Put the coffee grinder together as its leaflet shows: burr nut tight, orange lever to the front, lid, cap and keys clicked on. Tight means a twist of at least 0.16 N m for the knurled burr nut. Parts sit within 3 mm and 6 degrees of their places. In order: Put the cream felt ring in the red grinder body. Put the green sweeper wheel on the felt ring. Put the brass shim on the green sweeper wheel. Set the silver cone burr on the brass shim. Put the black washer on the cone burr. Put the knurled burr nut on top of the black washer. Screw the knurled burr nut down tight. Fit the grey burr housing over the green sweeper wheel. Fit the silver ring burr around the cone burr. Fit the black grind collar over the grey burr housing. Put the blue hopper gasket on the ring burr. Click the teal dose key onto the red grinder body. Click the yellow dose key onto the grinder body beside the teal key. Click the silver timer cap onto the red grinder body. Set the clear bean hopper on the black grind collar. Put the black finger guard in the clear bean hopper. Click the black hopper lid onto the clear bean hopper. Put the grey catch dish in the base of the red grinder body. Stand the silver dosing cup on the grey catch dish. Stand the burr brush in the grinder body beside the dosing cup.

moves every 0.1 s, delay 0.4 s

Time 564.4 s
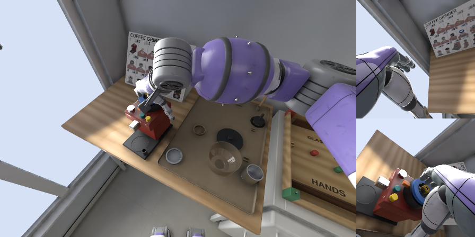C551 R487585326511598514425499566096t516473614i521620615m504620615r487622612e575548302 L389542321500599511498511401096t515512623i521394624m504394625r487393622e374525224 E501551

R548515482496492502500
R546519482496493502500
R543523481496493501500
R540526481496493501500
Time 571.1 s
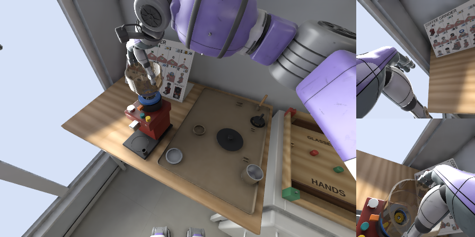C551 R471569350500600500438500578096t515483620i522613620m504612622r487609621e557534308 L389542321500599511498511401096t515512623i521394624m504394625r487393622e374525224 E501551

R500500500
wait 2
R500501500i498487504r502492502
hold
R499502500
R499504500
R500506500
R501506500
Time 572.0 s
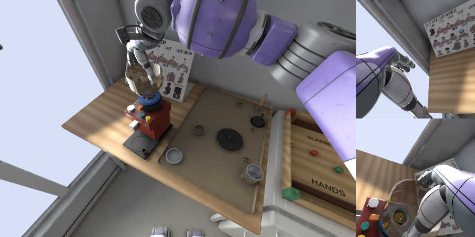C551 R471569350500600500438500578096t515483620i521613621m504612622r488608621e557534308 L389542321500599511498511401096t515512623i521394624m504394625r487393622e374525224 E501551

R501505501
R501505501
R500505500
R499505499
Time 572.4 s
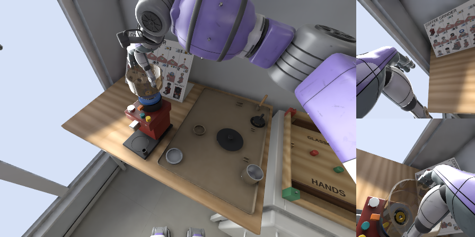C551 R471571350500600500438500578096t515483620i521613620m504612622r488608621e557535308 L389542321500599511498511401096t515512623i521394624m504394625r487393622e374525224 E501551

R499505499
R499505500
R499504501
hold
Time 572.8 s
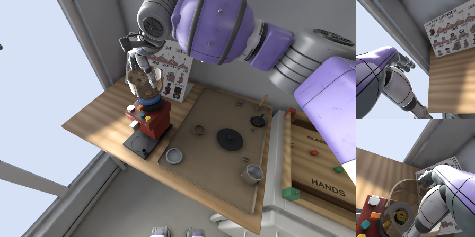C551 R471574351500600500438500578096t515483620i521613621m504612622r488608621e557536307 L389542321500599511498511401096t515512623i521394624m504394625r487393622e374525224 E501551

R500501500
hold
hold
Rt499504501i499494502m500498500r501496501
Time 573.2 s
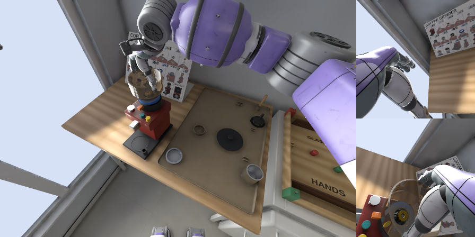C551 R470575351500600500438499578096t515483620i521613621m504612622r488608621e557538308 L389542321500599511498511401096t515512623i521394624m504394625r487393622e374525224 E501551

R500502500t499500500i500500501m500500501r500500501
Rt500499499i500501499m500501499r500501499
R499501499t500499499i500501499m500502499r500501499
Rt500498499i500502498m500502498r500502498
R500499499t499498499i500504497m500503498r500503498
R501491499t501493496i500506495m500506496r500509494
R501481500t502492495i500507493
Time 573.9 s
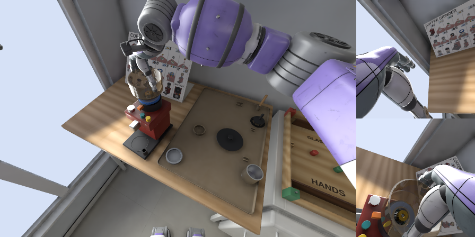C551 R470575351499600501438499578096t515481619i522616620m504613622r487610621e557538307 L389542321500599511498511401096t515512623i521394624m504394625r487393622e374525224 E501551

R502474500t498496497i500507493r500507495
R502472500t499500499i500503496m500501499
R502482500i500498500
Ri500497502
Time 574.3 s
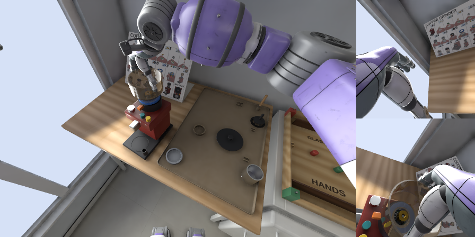C551 R471574350500600501438499578096t515477618i521617619m504617619r487614618e557537307 L389542321500599511498511401096t515512623i521394624m504394625r487393622e374525224 E501551

hold
hold
hold
Rt500501501i500498502m500499500r500498501
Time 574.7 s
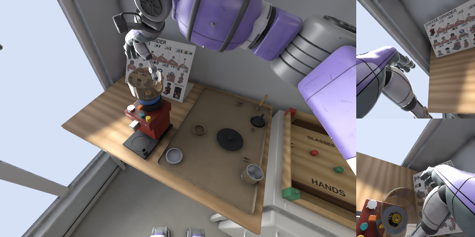C551 R471564350500600501437499578096t515474615i521622614m504620617r487621613e557532308 L389542321500599511498511401096t515512623i521394624m504394625r487393622e374525224 E501551

Rt502505504i501494505m501496503r500482504
Rt501509507i502491507m502491506r501438494
Rt498512507i502490506m502488507r502426467
Rt500509505i502491505m501490506r502446451
Rt500506502r502481462
Ri500497501r501497483
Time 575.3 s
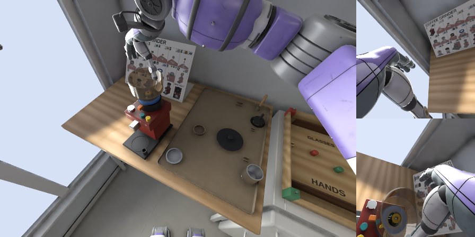C551 R471564350500600500438500578096t515475616i521618617m504619617r487615615e557532308 L389542321500599511498511401096t515512623i521394624m504394625r487393622e374525224 E501551

Rr501500494
hold
Rr500500499
hold
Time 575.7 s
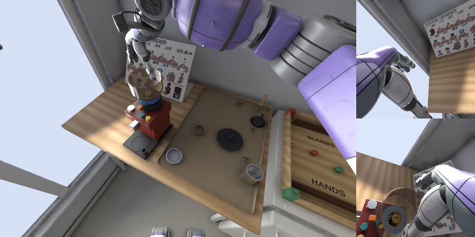C551 R471564350500600500438500578096t515487623i524607624m506607625r489540572e557532308 L389542321500599511498511401096t515512623i521394624m504394625r487393622e374525224 E501551

hold
R513502502500503500500t500510501i500497500m500495499
R527505503500506500500t500516501i500491500m500489499e523500497
R540505503500509500500t500516501i501491500m500489500
R549504503500512500500t500514500m500487500
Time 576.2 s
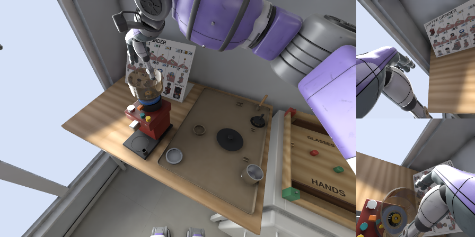C551 R471564350500600500438500578096t515488623i523603625m506606626r490540566e557532308 L389542321500599511498511401096t515512623i521394624m504394625r487393622e374525224 E501551

R554505503499514500500t499514500i500493499m500487500
R555506504499514500500t500514500i500490499m500488500
R553505504500514500500t500513500i500490499m500488500e537501484
R553505504500514499500t500510500i500488500m500488500
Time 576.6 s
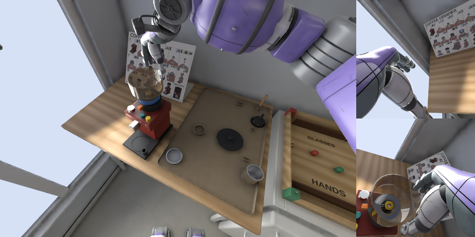C551 R487566351500600501448499585071t515506624i524592626m506593625r490540566e569533305 L389542321500599511498511401096t515512623i521394624m504394625r487393622e374525224 E501551

R554506503499514499500t500503500i500487500m500488500
R555509502499514500500t500501500i500488500m500495500
R553512503500513500500t500502500i500495500m500495500
R551514504500513499500t500501500i499500500m500498500
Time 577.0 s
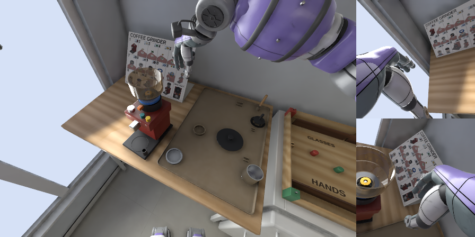C551 R507568353499600501464499593044t515521624i524582625m506579625r490540566e582534300 L389542321500599511498511401096t515512623i521394624m504394625r487393622e374525224 E501551

R551517504500514499500t501514497i499495499m500492498r500500498e524504479
R549520504500514500500t500501500i500499500m500499500r500500499e522503479
R550523505500515500500t501511497i500494499m500495498r500500498
R549524505500515500500t499494501i501501501m501503501r500500501
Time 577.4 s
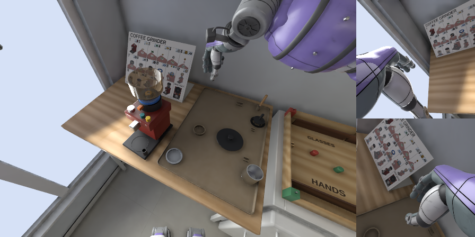C551 R530572354500600500484500599030t515524624i524569625m506570625r490540566e596537291 L389542321500599511498511401096t515512623i521394624m504394625r487393622e374525224 E501551

R549526504500515500500
R548527503500515500500
R545527503500514500500t500497501i500501500
R544530503500514499500
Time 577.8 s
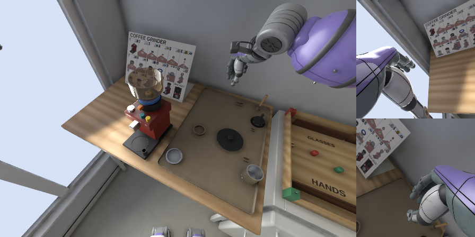C551 R551581356500600500505500600018t516532623i523566625m506565624r490540564e606539282 L389542321500599511498511401096t515512623i521394624m504394625r487393622e374525224 E501551

R542531504500514499500e505506491
R544533505500515500500e503506493
R543532504500514500500
R544533501500513500500
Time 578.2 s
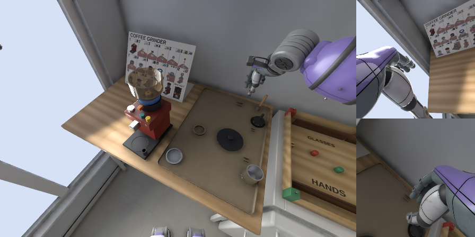C551 R571592358499600500526500596027t515525624i524568625m507568625r490540566e612543274 L389542321500599511498511401096t515512623i521394624m504394625r487393622e374525224 E501551

R540533501500513500500
R535533502501513500500
R520528501501509499500
R507520500
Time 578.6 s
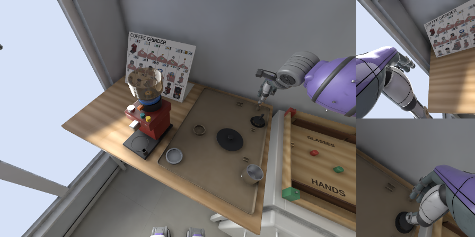C551 R590606359499600499546501589028t515525625i524568625m507568625r490540566e613546271 L389542321500599511498511401096t515512623i521394624m504394625r487393622e374525224 E501551

R500511500
R499504500500500500500
hold
hold
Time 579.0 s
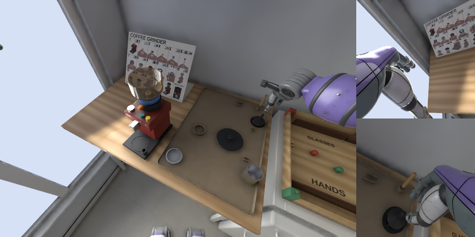C551 R602619360500600500559500581028t515525625i524568625m507568625r490540566e612551270 L389542321500599511498511401096t515512623i521394624m504394625r487393622e374525224 E501551

R500508500
R501515499
R501521499
R500520499e496505504
R499517499
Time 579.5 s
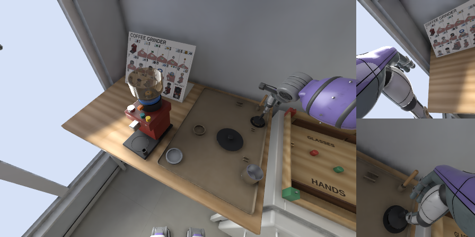C551 R602621360500600500559500581028t515525625i524568625m507568625r490540566e612552271 L389542321500599511498511401096t515512623i521394624m504394625r487393622e374525224 E501551

R499511500t500504500i500497500m500497500
R500507500t500506500i500495500m500495500
Ri500495500
Rt500505500i500495500m500495500
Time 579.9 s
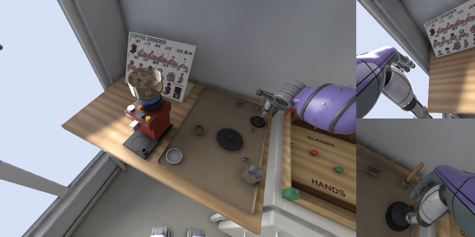C551 R602629359500600500559500581028t515525625i524568625m507568625r490540566e610555272 L389542321500599511498511401096t515512623i521394624m504394625r487393622e374525224 E501551

Rt500505500i500495500m500495500
R500500499t500505500i500495500m500495500
Rt500505500i500494500m500495500
Rt500505500i500494500m500495500
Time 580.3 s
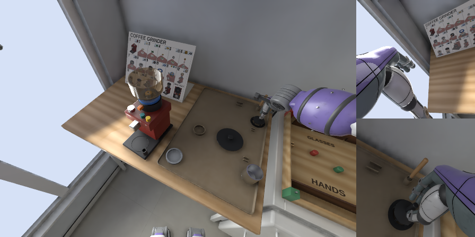C551 R602632359500600500559500581018t515530625i524564625m507564625r490540566e610556272 L389542321500599511498511401096t515512623i521394624m504394625r487393622e374525224 E501551

R500499500t500501500i500494500m500495500
Rt500502499i500498499m499499499
Rt501509497i499497498m499497498r500500499
Rt501515495i498496498m499495497r500500497
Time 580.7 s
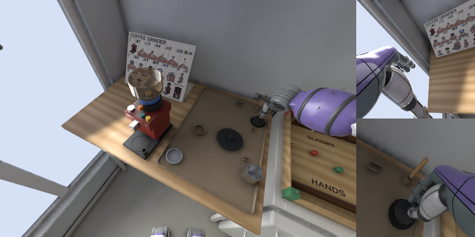C551 R602632359500600500559500581006t515536625i524557626m507558626r490540566e610556272 L389542321500599511498511401096t515512623i521394624m504394625r487393622e374525224 E501551

hold
R500499500t501510497r500500497
R499492500r500500497
R497482500t500509497
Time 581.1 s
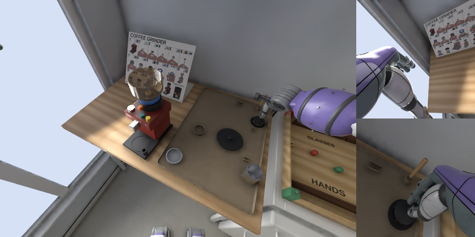C551 R602632359500600500559500581004t515536625i524554625m506557625r490540566e610556272 L389542321500599511498511401096t515512623i521394624m504394625r487393622e374525224 E501551

R490471499500496500500r500500497
R481464498500493500500
R470463498500492500500t500510496r500501497
R461464499499491500500t501512496i499495498m500494497
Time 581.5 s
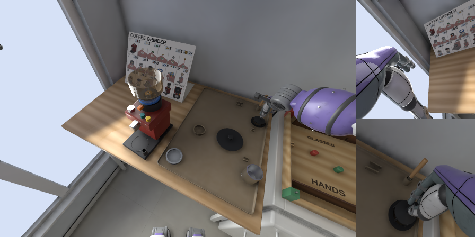C551 R601629359500600500559500581002t515538624i523554626m506557625r490540561e611554271 L389542321500599511498511401096t515512623i521394624m504394625r487393622e374525224 E501551

R459465498499491500500t501513496i499494498m500493497r500501498
R461465497500491500500t501513495i499494497r500501499e498487508
R462465497500491500500r500501499
R461464497499491500500r500501499
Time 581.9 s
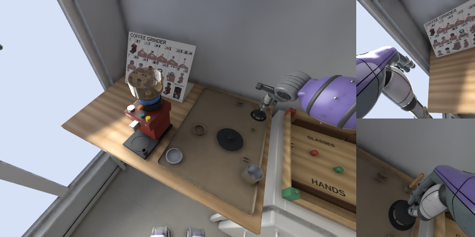C551 R594617359500600501553500585002t515538624i523554625m506557625r490541558e613551270 L389542321500599511498511401096t515512623i521394624m504394625r487393622e374525224 E501551

R457463497499491500500t500511497i499495499
R457464498499492501500t500512496i499495498
R456466498500491501500t500511497
R456466497500491500500t500512496e485487520
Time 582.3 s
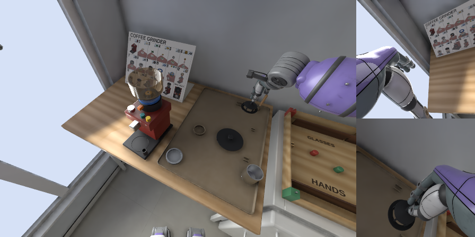C551 R575599357500600501539499592002t515538624i524554625m506557625r490542556e611545275 L389542321500599511498511401096t515512623i521394624m504394625r487393622e374525224 E501551

R458468497499491500500
R457467498500490500500m500492496
R456470498500490500500
R454472498500491500500
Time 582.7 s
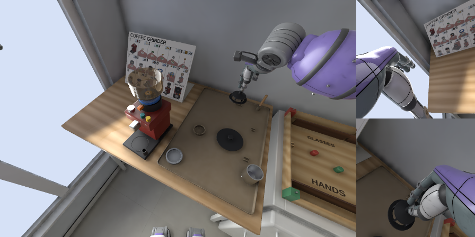C551 R556584356500600500527500596002t515538624i524553625m506557625r490543556e606541282 L389542321500599511498511401096t515512623i521394624m504394625r487393622e374525224 E501551

R453474498499491500500e473485522
R453474498500491500500
R452476497500492500500
R449479495500492501500
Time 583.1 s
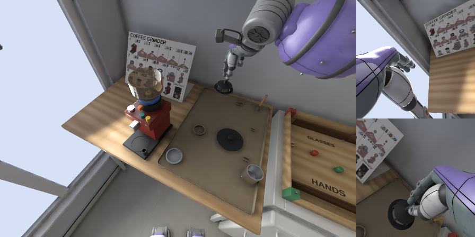C551 R538571355500600500513500599002t515538624i524553625m507557625r490543556e596536291 L389542321500599511498511401096t515512623i521394624m504394625r487393622e374525224 E501551

R447480495500492501500
R449482496500492500500e462486515
R448485498500491500500e460486513
R449489499501491500500e460490510
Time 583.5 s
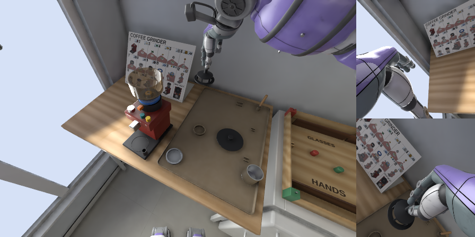C551 R520562354500600500502500600002t515538624i524553625m507557625r490543556e587531298 L389542321500599511498511401096t515512623i521394624m504394625r487393622e374525224 E501551

R448490499501490501500e459492508
R449493498500490500500t501513495e460494506
R455508496500489500500e467503504
R465524496501489501500e479513503
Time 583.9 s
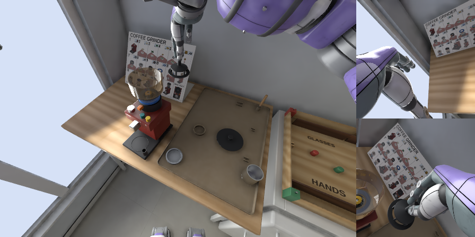C551 R495553352500600499488501599002t515538624i524553625m507557625r490543556e566525306 L389542321500599511498511401096t515512623i521394624m504394625r487393622e374525224 E501551

R479537498501493501500e491520502
R492544500500497501500
R499535501500499501500
R501524501
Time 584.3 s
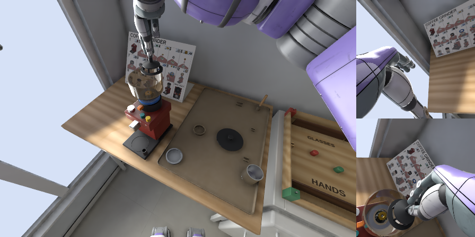C551 R477553351501600499475501597001t515539624i524553625m507557625r490543556e553524307 L389542321500599511498511401096t515512623i521394624m504394625r487393622e374525224 E501551

R501512501
hold
R501500500
hold
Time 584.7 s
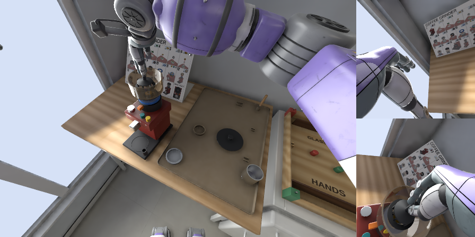C551 R471569351500600500468500595001t515539624i524553625m507557625r490543556e551533308 L389542321500599511498511401096t515512623i521394624m504394625r487393622e374525224 E501551

hold
hold
R500501500501500499500i498496499m499491496
R501502499503500499500
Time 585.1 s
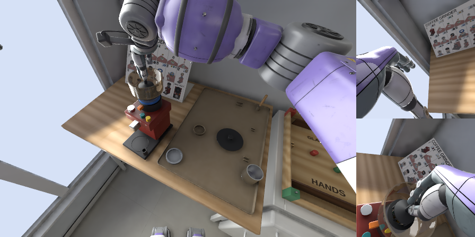C551 R471572351500600500468500595001t515539624i524553625m507557625r490543556e552535308 L389542321500599511498511401096t515512623i521394624m504394625r487393622e374525224 E501551

R501503499
R501504499501500500500
R500504499
R500505499t501508498i499497499m499493497
R501505499
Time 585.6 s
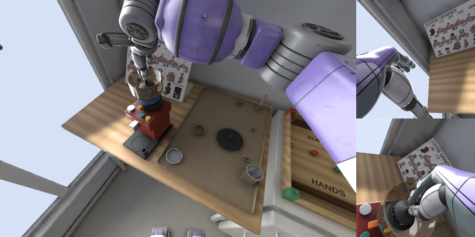C551 R472572351501600503468498595002t515539624i524554625m506557625r490543556e553535308 L389542321500599511498511401096t515512623i521394624m504394625r487393622e374525224 E501551

R501505499m500493496
R501505499t500509497
R500505499
R500505500
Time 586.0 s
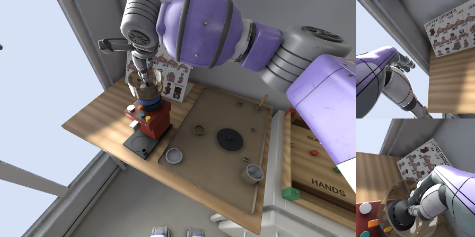C551 R472574351500600503468497595002t515538624i523554625m506557625r490543556e553536308 L389542321500599511498511401096t515512623i521394624m504394625r487393622e374525224 E501551

R500505500
R500505501
hold
hold
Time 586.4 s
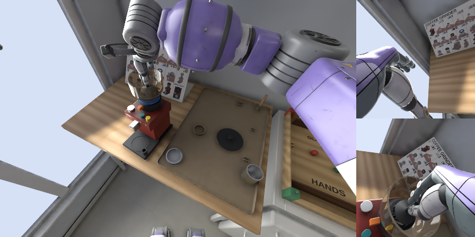C551 R472576350500600503468497595002t515538624i523554625m506557625r490543556e553537308 L389542321500599511498511401096t515512623i521394624m504394625r487393622e374525224 E501551

hold
Rt500504499i500498500m500497499
Rt500499500i500499500m500499500
Ri500501500m500501500
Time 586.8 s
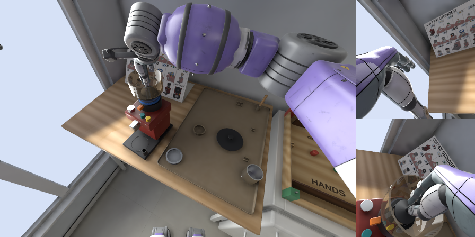C551 R472578350501600503468497595002t515538624i523554625m506557625r490543556e553538308 L389542321500599511498511401096t515512623i521394624m504394625r487393622e374525224 E501551

Rt500499500i500502500m500502500
Rt500498500i500503500m500503500
R500498500t500497500i500503500m500503500
R500490500t500492500i500510500m500508500r500499504
R502481500t500498500i500504500m500502500r500499505
R513472497t500495500i500506500m500505500r500498506e512483500
